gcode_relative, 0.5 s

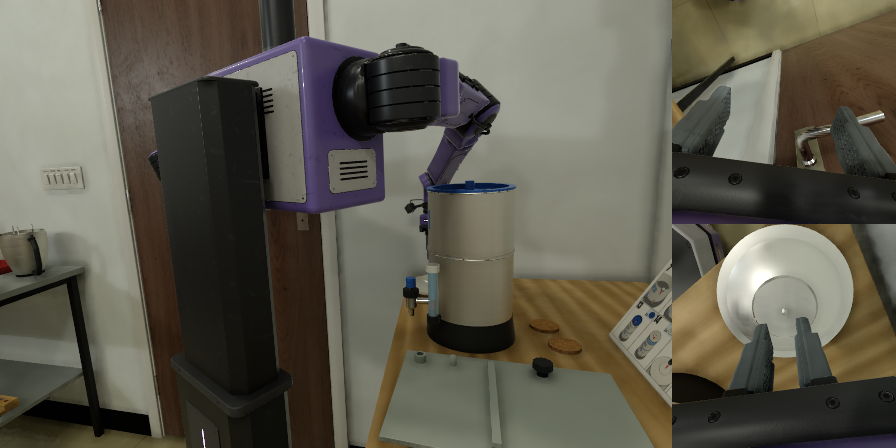R 564 1 101, -1 0 -100, 99 10 -1, 24. L 326 385 313, 0 0 -100, 0 100 0, 94. Base. Camera -399 -571 398, 69 70 -17, 70 -71 -6

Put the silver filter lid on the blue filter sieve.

T1 G91 G1 X0.2 Y-0.4 Z-5.8 A-0.1 B0.1 C0.1 S23.9
